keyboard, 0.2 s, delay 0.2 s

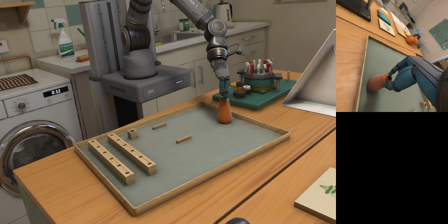R 147 315 902, -1 100 0, -6 0 -100, 10, tips 13 22 105, 13 54 106, 5 37 56. Base. Camera 1264, -3 36 93, 100 9 0

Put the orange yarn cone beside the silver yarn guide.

> d7 r37 w7 q3 x10
